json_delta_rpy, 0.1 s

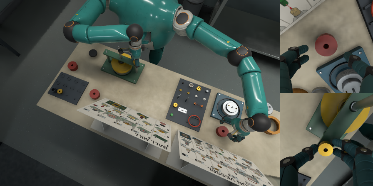R 334 66 143, -1 -2 -100, -81 -58 2, 28, tips 0 -25 146, 12 20 147, -12 20 147. L 480 660 66, 0 0 -100, -59 -81 0, 73, tips 0 45 145, 12 -45 146, -12 -45 146. Base. Camera 756 271 917, -31 -13 -94, -39 92 0

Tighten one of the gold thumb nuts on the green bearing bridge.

{"right": {"grip": 0.18, "index": {"index_x": 0.0, "index_y": -3.0, "index_z": 0.0}, "middle": {"middle_x": 0.0, "middle_y": -4.1, "middle_z": 0.1}}}
